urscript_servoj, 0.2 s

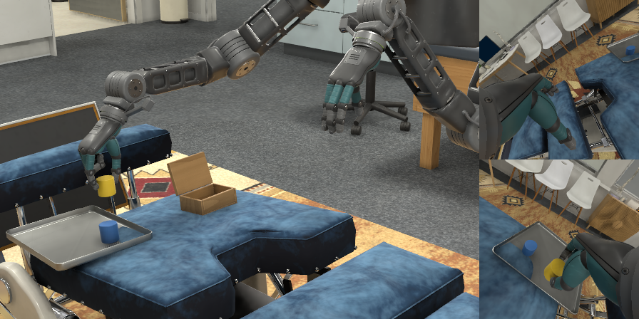R joints 25 39 -12 69 45 -54 4, 635 -466 613, 1 13 -99, 99 -13 0, 21, tips 15 22 124, 15 72 125, 6 44 65, -10 42 58. L joints 18 -6 -31 126 -16 -111 22, 457 48 808, 0 0 -100, -100 0 0, 96, tips 15 12 123, 21 -106 124, 4 -106 125, -13 -107 122. Torso joints 243. Base. Camera 1722 808 1270, -73 -59 -35, -62 78 -2
servoj([0.4441, 0.6844, -0.2174, 1.2067, 0.7931, -0.9489, 0.0764]) # right
rq_move(199) # right
set_thumb([0.015, 0.022, 0.124]) # right
set_index([0.015, 0.072, 0.125]) # right
set_middle([0.006, 0.044, 0.065]) # right
set_ring([-0.010, 0.042, 0.058]) # right
servoj([0.3116, -0.1009, -0.5376, 2.1915, -0.2719, -1.9355, 0.3901]) # left
rq_move(0) # left
set_thumb([0.015, 0.012, 0.123]) # left
set_index([0.021, -0.106, 0.124]) # left
set_middle([0.004, -0.106, 0.125]) # left
set_ring([-0.013, -0.107, 0.122]) # left
set_torso([0.243])
set_base([0.000, 0.000, 0.0000])

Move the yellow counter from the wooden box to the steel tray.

servoj([0.5780, 0.5974, -0.2536, 0.9471, 0.7142, -0.8580, 0.0841]) # right
rq_move(239) # right
set_thumb([0.016, 0.029, 0.123]) # right
set_index([0.016, 0.066, 0.124]) # right
servoj([0.3109, -0.1010, -0.5365, 2.1924, -0.2707, -1.9361, 0.3896]) # left
set_base([0.000, 0.000, 0.0001])
